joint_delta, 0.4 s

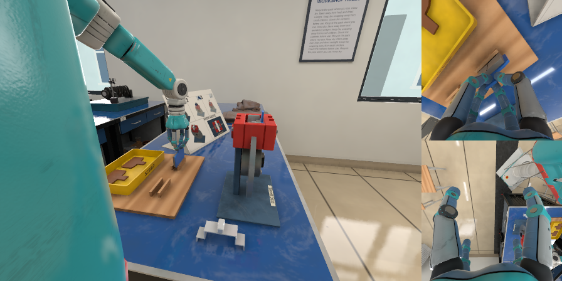R joints 122 62 -69 90 -52 115 155, 366 -206 1383, 0 0 -100, 0 100 0, 126, tips 0 -73 123, 72 0 123, 0 72 123, -72 0 123. L joints 60 88 -100 66 -62 54 27, 372 675 896, 0 0 -100, 70 72 0, 18, tips 0 15 122, 7 0 123, 0 -16 122, -5 0 122. Torso joints 524. Base. Head 57 21. Camera 128 78 1158, 51 78 -35, 84 -55 0

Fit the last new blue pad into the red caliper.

R500501500500500500500500 L597596535576448620521485t500476484i465500468m500534475r532500471 B500500500
